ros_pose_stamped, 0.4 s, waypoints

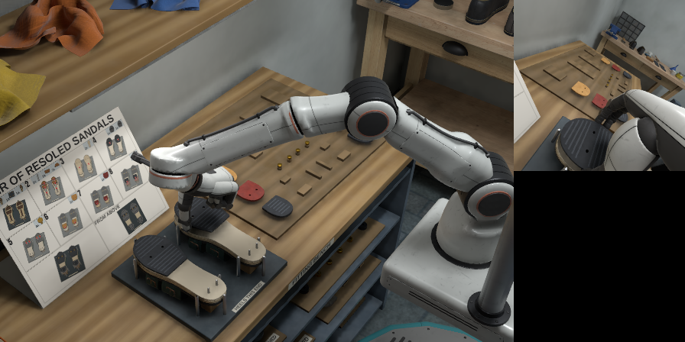R 607 315 928, 9 0 -100, -1 -100 0, 88, tips 21 12 177, 34 122 178, 9 122 178, -14 60 79, -31 60 72. Base. Camera -234 1222 2130, 45 -60 -66, -79 -61 2
pose: {position: {x: 0.6070, y: 0.3155, z: 0.9275}, orientation: {x: 0.999, y: -0.003, z: 0.045, w: 0.001}}
gripper: {position: 0.0880}
thumb: {thumb_x: 0.0211, thumb_y: 0.0124, thumb_z: 0.1767}
index: {index_x: 0.0337, index_y: 0.1216, index_z: 0.1781}
middle: {middle_x: 0.0089, middle_y: 0.1217, middle_z: 0.1779}
ring: {ring_x: -0.0142, ring_y: 0.0604, ring_z: 0.0794}
little: {little_x: -0.0314, little_y: 0.0598, little_z: 0.0722}
base: {forward: 0.0000, left: 0.0000, turn_left: 0.000}

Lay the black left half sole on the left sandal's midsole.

pose: {position: {x: 0.6058, y: 0.3202, z: 0.9219}, orientation: {x: 0.999, y: -0.001, z: 0.043, w: -0.005}}
gripper: {position: 0.0730}
thumb: {thumb_x: 0.0216, thumb_y: 0.0284, thumb_z: 0.1761}
index: {index_x: 0.0331, index_y: 0.1131, index_z: 0.1780}
middle: {middle_x: 0.0093, middle_y: 0.1138, middle_z: 0.1772}
ring: {ring_x: -0.0145, ring_y: 0.0599, ring_z: 0.0798}
little: {little_x: -0.0302, little_y: 0.0589, little_z: 0.0726}
base: {forward: 0.0000, left: 0.0005, turn_left: 0.000}
